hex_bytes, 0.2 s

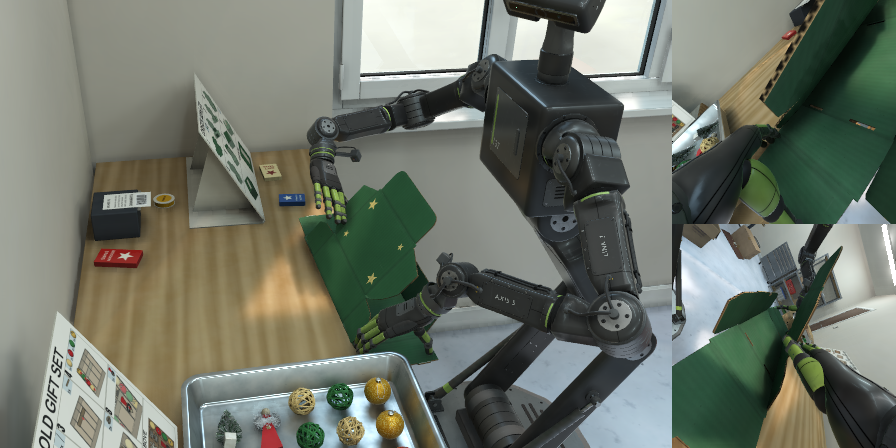R -18 912 1581, -31 87 -38, 43 -23 -87, 29, tips 57 103 74, 26 142 99, 4 153 102, -18 145 97, -40 123 85. L 140 983 1183, -1 100 4, 100 1 -8, 96, tips 16 22 117, 21 -115 118, 4 -116 120, -13 -116 116, -28 -113 96. Base. Camera 1791, 1 51 86, 100 -2 0

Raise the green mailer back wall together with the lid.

8457F980E80577F786B068118037FF800800800800800800800800800800800800800800800800800800000800800800800800800800800800800800800800800800800800800
